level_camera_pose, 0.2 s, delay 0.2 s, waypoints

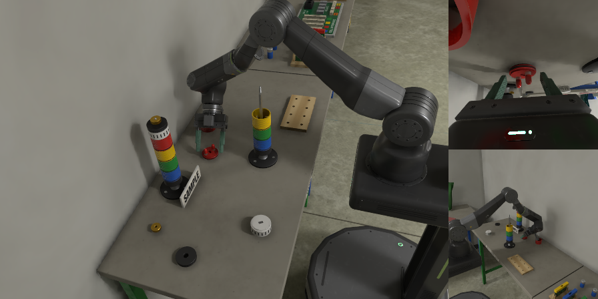R -141 885 943, -13 72 -68, 98 0 -19, 71. Base. Camera 911, -7 69 72, 99 10 0
R465721486487572432598500481071 B500500500

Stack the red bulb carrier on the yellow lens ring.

R465722486487572432598500481068
